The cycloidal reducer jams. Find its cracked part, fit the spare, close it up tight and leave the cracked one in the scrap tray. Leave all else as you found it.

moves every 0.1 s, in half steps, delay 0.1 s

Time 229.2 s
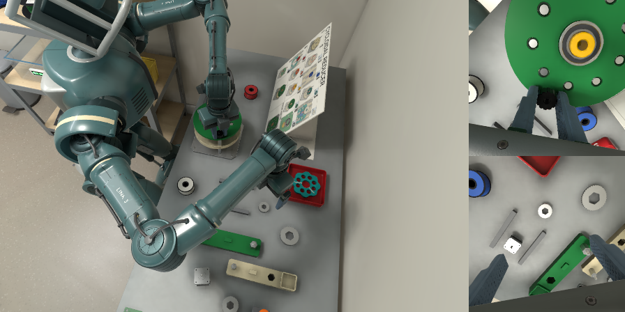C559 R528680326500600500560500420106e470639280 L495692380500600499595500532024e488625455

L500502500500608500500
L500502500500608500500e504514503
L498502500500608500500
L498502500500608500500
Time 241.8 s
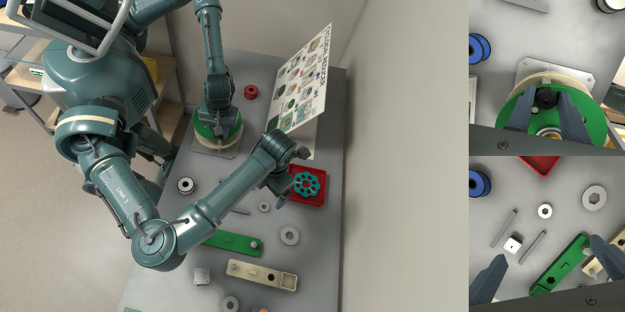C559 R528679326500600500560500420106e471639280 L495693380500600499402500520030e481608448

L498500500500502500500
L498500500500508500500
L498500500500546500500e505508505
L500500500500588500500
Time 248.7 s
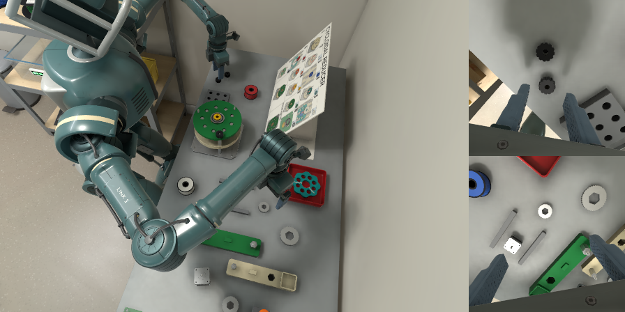C559 R528679326500600500560500420106e470639280 L492712470500600499542499409044e443647527

hold
L500522498500500500492
L500546498e509508496
L500546498
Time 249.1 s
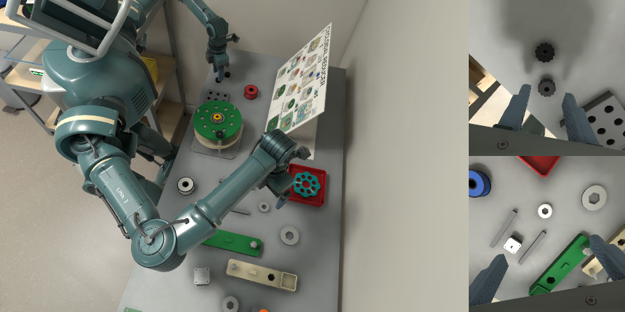C559 R528679326500600500560500420106e471639280 L492715470500600499542499409037e444648527

L502532500
L500516500
L500504500
hold
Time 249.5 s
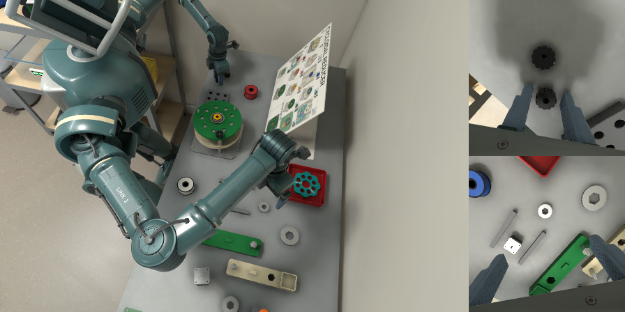C559 R528679326500600500560500420106e470639280 L492721470500600499542499409036e445650527

hold
L500500500500500500482
hold
hold
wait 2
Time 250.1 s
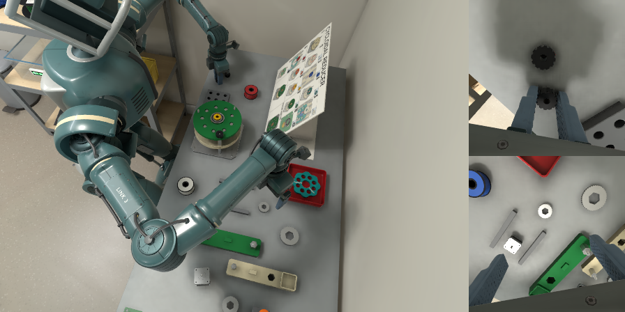C559 R528679326500600500560500420106e470639280 L492721470500600499542499409024e445650527

L500500500500500500493
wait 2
L500476500500492500500
L500454500500484500500
L500446500500474500500
L500446500500466500500
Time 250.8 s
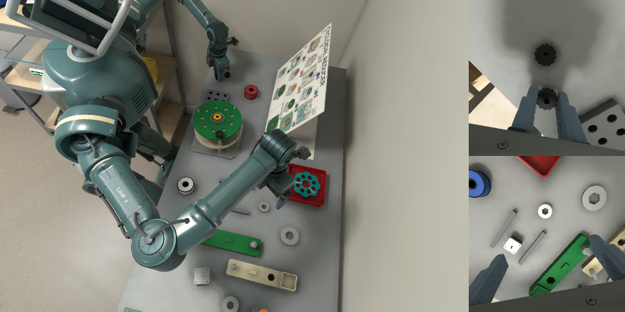C559 R528679326500600500560500420106e470639280 L492716470500600499547499412024e444648527

L499448494500464500500
L496454487500464500500
L494462478500464500500
L493466472500462500500e516482493
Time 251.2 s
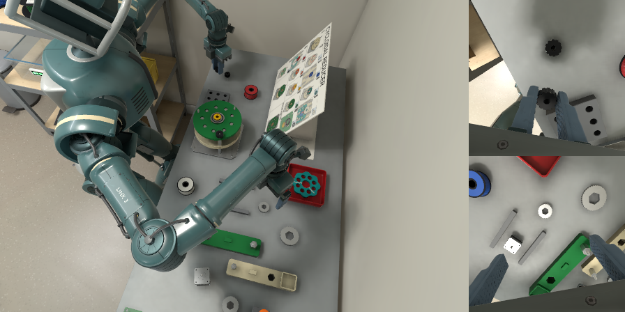C559 R528679326500600500560500420106e470639280 L492705468501600499569499428024e444645527

L491472464500462502500
L491478455500464502500
L489480451500464500500
L488482451500462500500
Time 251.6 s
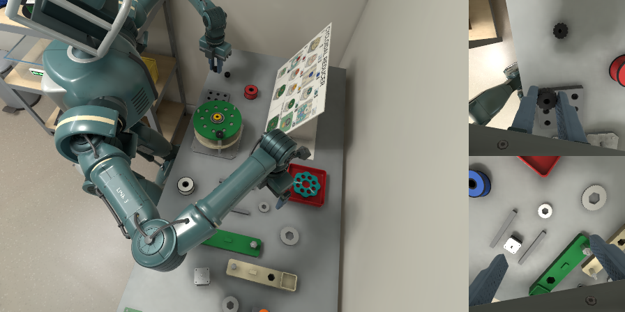C559 R528679326500600500560500420106e471639280 L490698460500600499587499450024e449642524

L488482451500462500500
L488482451500464500500
L490482449500464500500
L488482449500462500500
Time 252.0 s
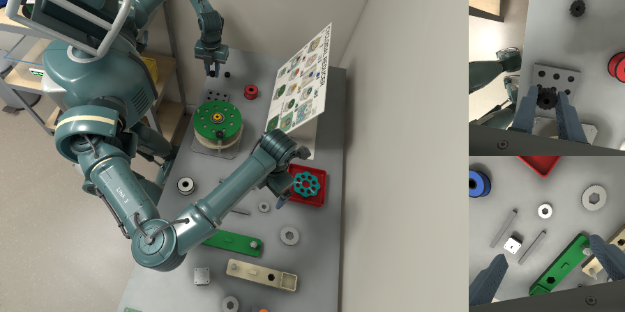C559 R528679326500600500560500420106e471639280 L487694449501600499597499477024e457639519

L488482451500462500500e535474470
L488482451498464500500
L489482451498464500500
L489482451500462500500
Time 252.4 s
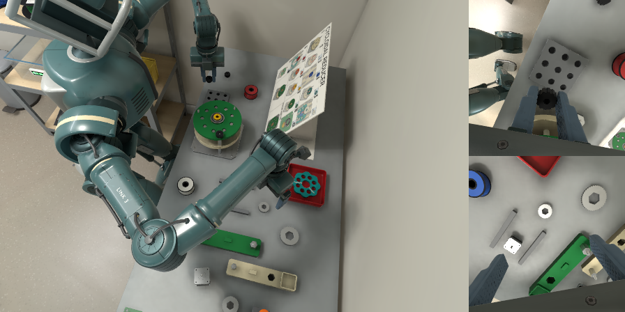C559 R528679326500600500560500420106e471639280 L484690438501600499600499505024e466634512

L490484449500462500500
L488488449500464500500
L488492449498464500500
L488494449498462500500
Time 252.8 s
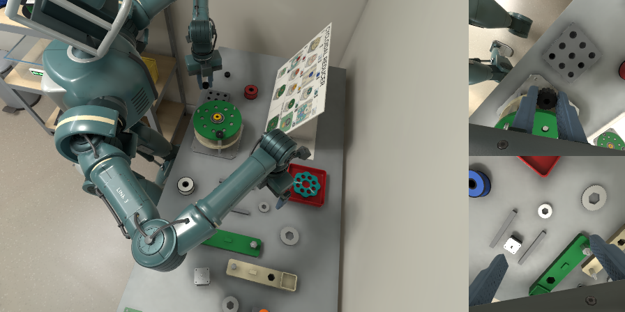C559 R528679326500600500560500420106e471639280 L481687427501600500594500533024e474630502

L486496448500462500500
L486498446500464500500e525478446
L488500447498464500500e521478447
L488502449498462500500
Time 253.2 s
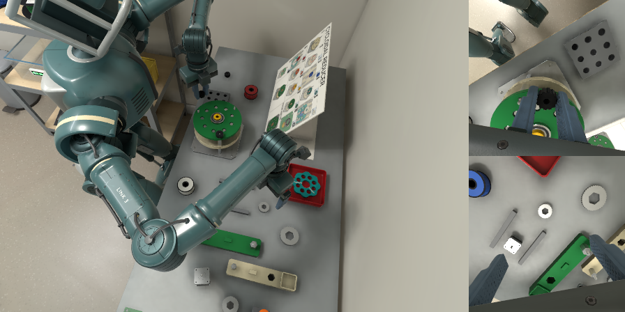C559 R528679326500600500560500420106e471639280 L478686415501600500581500558024e480626491

L490510457498462500500
L492518468500466500500
L495514483500480502500
hold
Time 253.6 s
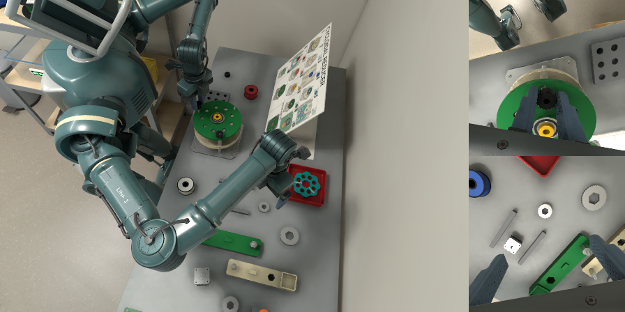C559 R528679326500600500560500420106e471639280 L476688406501600499562500579024e484624480

hold
hold
L500510500
L502520500
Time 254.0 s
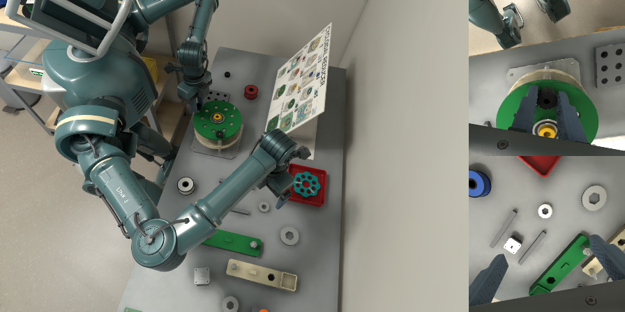C559 R528679326500600500560500420106e471639280 L476688405500600499560501580024e484624480

L502520500
L500514500
hold
hold
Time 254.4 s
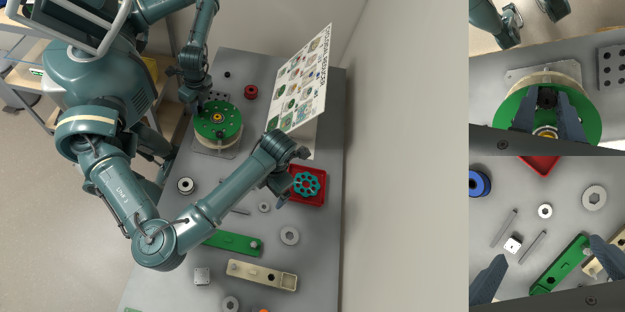C559 R528679326500600500560500420106e471639280 L476692405500600499560501580024e485626480

L502506500500544500500
L502506498500588500500e504514501
L502506498500602500500
L502506498500606498500
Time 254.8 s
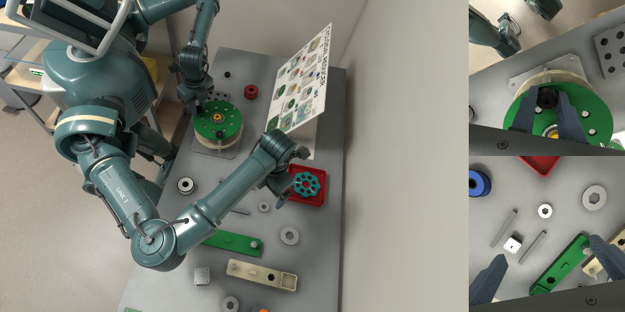C559 R528679326500600500560500420106e470639280 L476692405500600499582501557024e485627480

L502506498500606500500
L502506498500606500500e504514501
L502506498500606500500
L500506498500606500500
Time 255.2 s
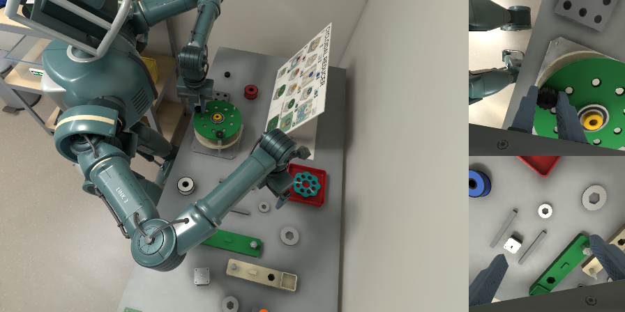C559 R528679326500600500560500420106e470639280 L476692405500600499598500480024e486631480

L500506498500606500500
L500504498500606500500
L500506498500606500500e502510500
L500506500500606500500
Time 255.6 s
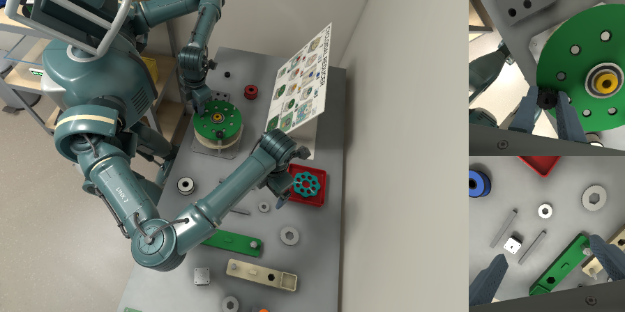C559 R528679326500600500560500420106e471639280 L476692405500600499554499416024e487635480

L500506500500606500500
L500506500500606500500
L500504500500606500500
L500504500502606500500e502508498
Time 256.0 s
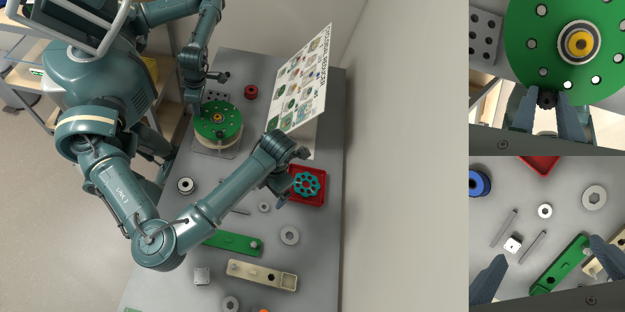C559 R528679326500600500560500420106e470639280 L476692405500600499477499403024e487637480

L500504500500606500500
L500504500500606500500
L500504500502606500500
L500504500500598500510
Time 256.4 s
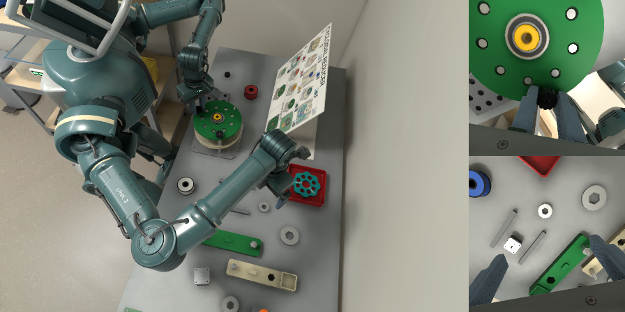C559 R528679326500600500560500420106e470639280 L476692405500600499414499448024e487640480

L502504500500562500506e500502500
L502502500
hold
hold
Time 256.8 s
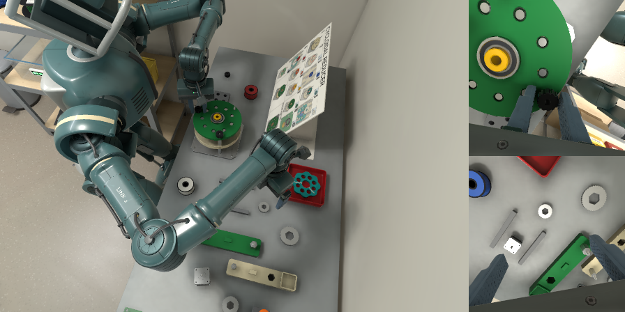C559 R528679326500600500560500420106e471638280 L476693405500600499400500493030e487641480

hold
hold
L500500500500454500500
L500500500500408500500
L500500500500394500500
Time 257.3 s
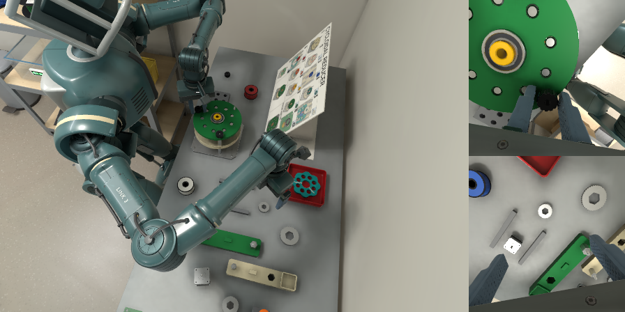C559 R528679326500600500560500420106e470638280 L476693405500600499405500469030e487641480

L500500500500392498500e498484498
L500500500500392498500
L498500500500392500500
L500500500498392500500
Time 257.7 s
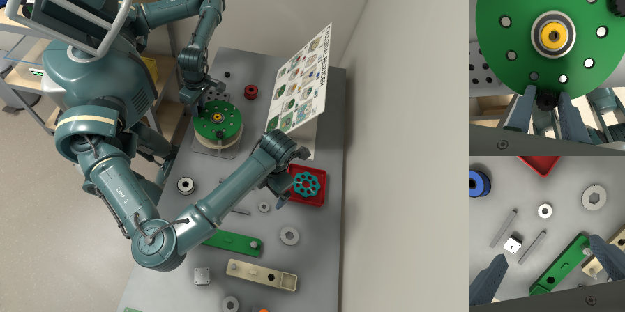C559 R528679326500600500560500420106e470639280 L476693405501600499458500409030e487638480

L500500500498392500500e497486504
L500500502500392500500
L500500500500392500500
L500500498500392500500e498484498
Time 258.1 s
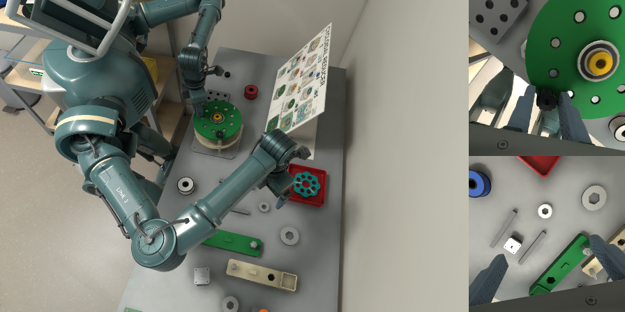C559 R528679326500600500560500420106e471639280 L476693405501600499538499408030e487636480

L500500500500392500500
L500500500500392500500
L500500500498392500500e496484501
L500500500498392500500
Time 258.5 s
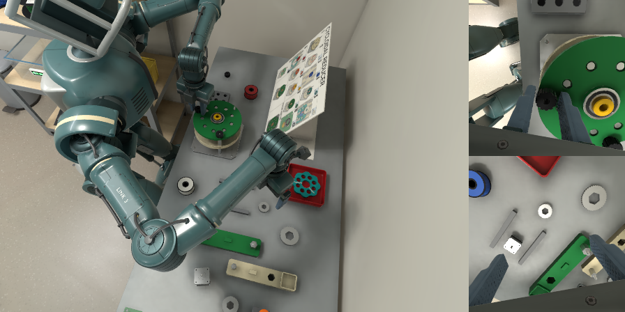C559 R528679326500600500560500420106e471639280 L476693405500600499594499466030e486633480

L500500500500392500500
L500500500500392500500e496480497
L500500500500392500500
L500500500498392500500
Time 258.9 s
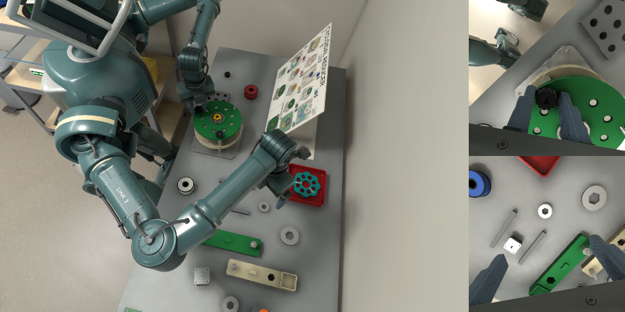C559 R528679326500600500560500420106e471639280 L476693405501600500589500546030e485629479

L500500500498392500500
L500500500498392500500e494478499
L500500500500392500500
L500498500500394502500
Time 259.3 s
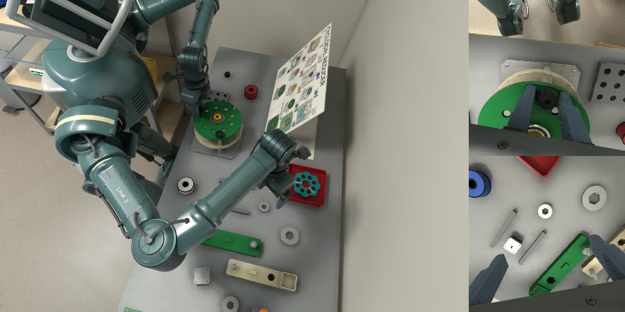C559 R528679326500600500560500420106e471639280 L476693405501600499526501597030e484625479

L500500500498394502500e492478498
L500500500498392500500
L498500500500392500500
L500500500500392500500
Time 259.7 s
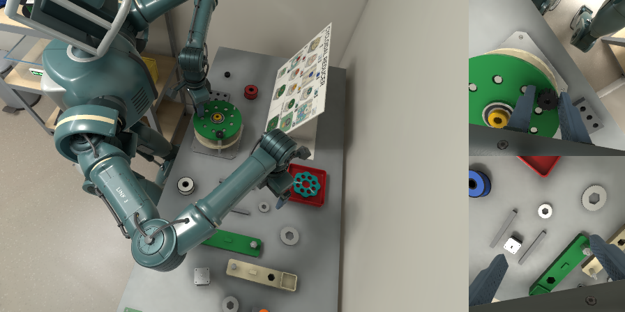C559 R528679326500600500560500420106e471639280 L476693405500600499447501585030e483620479

L502500500500398500500
L500500500500438500500e493482496
L500500500500478500500
hold
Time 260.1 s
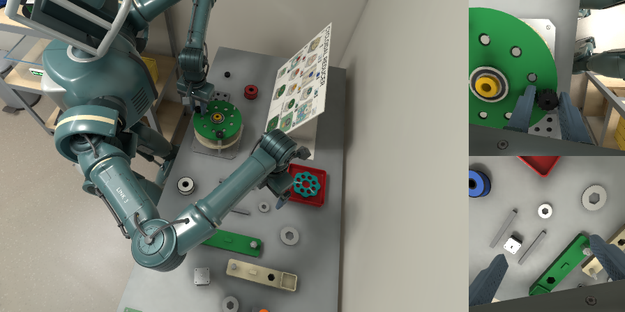C559 R528680326500600500560500420106e470639280 L476693405500600499409501541030e481616477

hold
L500500500500502500489
hold
hold
